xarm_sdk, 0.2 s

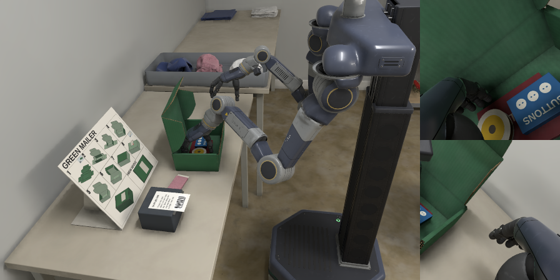R 475 -206 139, 26 6 -96, 93 25 26, 96, tips 15 -9 124, 21 101 126, 4 103 126, -13 104 121, -28 103 103. L 541 52 32, -2 0 -100, -99 -10 2, 84, tips 15 3 125, 21 -96 126, 4 -96 126, -12 -96 122, -27 -95 107. Base. Camera 205 1098 812, 22 -80 -56, -97 -21 -8
right.set_servo_cartesian([474.9, -205.9, 138.7, 164.7, 0.6, 105.0])
right.set_gripper_position(850)
right.move_thumb(15.4, -9.1, 123.9)
right.move_index(20.9, 101.3, 125.7)
right.move_middle(3.9, 102.9, 125.7)
right.move_ring(-13.0, 103.7, 121.4)
right.move_little(-27.9, 102.7, 103.1)
left.set_servo_cartesian([540.9, 52.5, 31.6, 179.0, 0.3, -84.1])
left.set_gripper_position(744)
left.move_thumb(15.1, 3.4, 124.6)
left.move_index(21.2, -95.8, 125.9)
left.move_middle(4.0, -95.6, 125.8)
left.move_ring(-12.5, -95.9, 122.0)
left.move_little(-27.3, -94.6, 107.0)
base.move(0.0, 0.0, 0.0)

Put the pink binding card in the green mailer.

right.set_servo_cartesian([474.9, -206.0, 138.6, 164.7, 0.6, 105.0])
right.move_thumb(15.4, -9.4, 124.3)
right.move_index(21.0, 103.3, 125.6)
right.move_middle(3.9, 102.8, 126.1)
right.move_ring(-12.9, 103.8, 121.3)
right.move_little(-28.0, 102.9, 103.6)
left.set_servo_cartesian([541.3, 53.0, 44.0, 179.0, 0.3, -84.1])
left.set_gripper_position(753)
left.move_thumb(15.2, 3.8, 124.7)
left.move_index(21.1, -95.6, 125.7)
left.move_middle(4.0, -95.9, 125.7)
left.move_ring(-12.4, -96.6, 121.9)
left.move_little(-27.4, -96.9, 105.8)
base.move(0.2, 0.0, 0.0)
